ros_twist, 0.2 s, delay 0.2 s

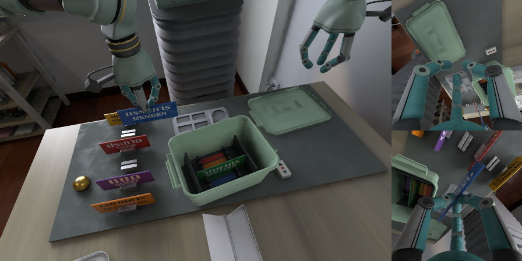R 469 -229 222, -1 0 -100, -100 -2 1, 3, tips 0 -11 146, 7 5 143, -7 4 145. L 495 221 261, 0 0 -100, 99 12 0, 23, tips 0 20 146, 17 -10 146, -17 -10 146. Base. Camera 863 -173 554, -64 10 -76, 24 97 -7

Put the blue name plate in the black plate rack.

right_twist: {linear: {x: 0.150, y: 0.168, z: -0.005}, angular: {x: 0.01, y: 0.01, z: 0.11}}
right_gripper: {position: 0.000}
right_thumb: {thumb_x: 0.000, thumb_y: 0.011, thumb_z: -0.006}
right_index: {index_x: -0.011, index_y: -0.006, index_z: -0.003}
right_middle: {middle_x: 0.006, middle_y: -0.006, middle_z: -0.005}
left_twist: {linear: {x: -0.001, y: 0.002, z: 0.000}, angular: {x: 0.00, y: 0.00, z: 0.00}}
left_gripper: {position: 0.023}
left_thumb: {thumb_x: 0.000, thumb_y: 0.000, thumb_z: 0.000}
left_index: {index_x: 0.000, index_y: 0.000, index_z: 0.000}
left_middle: {middle_x: 0.000, middle_y: 0.000, middle_z: 0.000}
cmd_vel: {linear: {x: 0.000, y: 0.000}, angular: {z: 0.00}}
